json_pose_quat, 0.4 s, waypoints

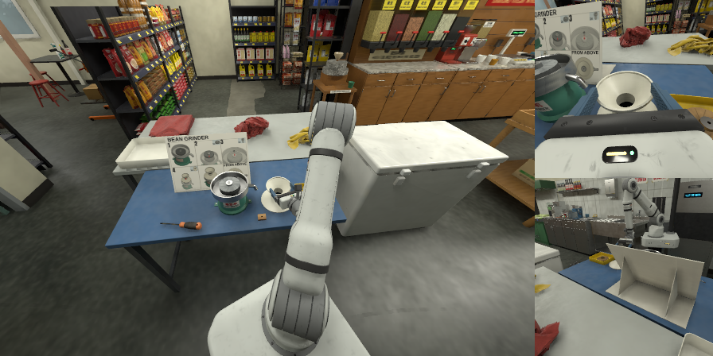R 493 -238 927, 97 -11 -23, -11 -99 0, 96. Camera -4 110 1558, 64 -35 -68, -48 -88 0
{"arm": {"position": [0.493, -0.238, 0.927], "rotation": [0.035, 0.784, -0.045, 0.618], "gripper": 0.096}}

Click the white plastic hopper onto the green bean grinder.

{"arm": {"position": [0.476, -0.237, 0.932], "rotation": [0.036, 0.784, -0.042, 0.618], "gripper": 0.099}}
